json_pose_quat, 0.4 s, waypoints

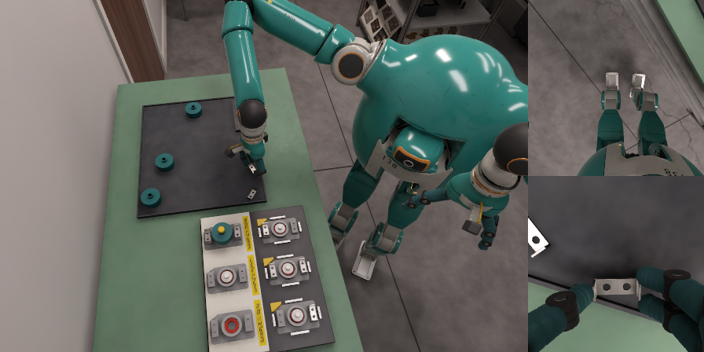R 285 -399 42, 0 -2 -100, -48 -88 1, 32, tips 0 -25 146, 12 23 147, -12 24 147. L 363 85 307, 0 0 -100, 0 -100 0, 126, tips 0 75 145, 12 -74 147, -12 -74 147. Base. Camera 779 -90 916, -47 -26 -85, -49 87 1
{"right": {"position": [0.285, -0.399, 0.042], "rotation": [0.008, 0.968, -0.249, 0.003], "gripper": 0.032, "thumb": [0.000, -0.025, 0.146], "index": [0.012, 0.023, 0.147], "middle": [-0.012, 0.024, 0.147]}, "left": {"position": [0.363, 0.085, 0.307], "rotation": [0.001, -1.000, 0.000, -0.001], "gripper": 0.126, "thumb": [0.000, 0.075, 0.145], "index": [0.012, -0.074, 0.147], "middle": [-0.012, -0.074, 0.147]}, "base": [0.000, 0.000, 0.000]}

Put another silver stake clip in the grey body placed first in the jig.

{"right": {"position": [0.285, -0.398, 0.062], "gripper": 0.017, "thumb": [0.000, -0.023, 0.145], "index": [0.012, 0.021, 0.147], "middle": [-0.012, 0.022, 0.146]}, "left": {"position": [0.362, 0.085, 0.307]}}
